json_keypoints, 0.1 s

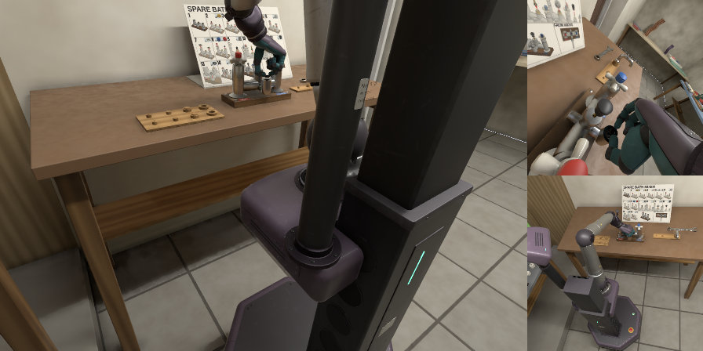R 491 -138 925, 0 0 -100, 0 -100 0, 5, tips 18 32 107, 18 59 108, 7 43 67, -10 41 60, -21 40 54. Base. Camera -275 412 1151, 68 -50 -53, -56 -83 5
{"arm": {"points": [490.8, -137.7, 1045.0, 490.9, -125.8, 924.9, 491.0, -150.4, 925.0], "thumb": [17.5, 31.8, 106.5], "index": [18.1, 59.4, 108.2], "middle": [6.6, 43.3, 66.6], "ring": [-9.7, 40.8, 59.8], "little": [-21.5, 40.0, 54.2]}, "base": [0.0, 0.0, 0.000]}

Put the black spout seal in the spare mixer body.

{"arm": {"points": [490.3, -137.1, 1041.5, 490.4, -126.7, 921.5, 490.5, -148.4, 921.6], "thumb": [17.5, 33.2, 105.4], "index": [18.5, 56.5, 106.9], "middle": [6.6, 43.3, 66.5], "ring": [-9.8, 40.9, 59.5], "little": [-21.2, 40.0, 54.3]}}
